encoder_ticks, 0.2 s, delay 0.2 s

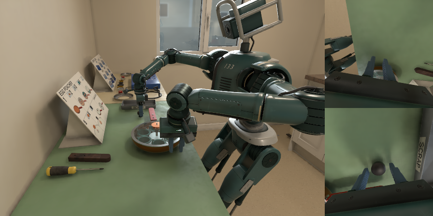R joints 99 44 -116 91 -83 71 -136, 499 -248 29, 0 0 -100, 1 -100 0, 58. L joints 115 74 -114 111 -70 80 -61, 399 309 134, -2 -26 -97, 100 -9 0, 22. Torso joints 382. Base. Camera 522 859 514, -13 -91 -38, -99 14 0
3174,2551,731,3085,1098,2854,496,58,3361,2886,748,3311,1247,2960,1358,22,382,0,0,2048

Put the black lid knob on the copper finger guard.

3172,2549,728,3082,1097,2849,495,58,3362,2887,749,3311,1247,2961,1358,22,381,0,0,2048
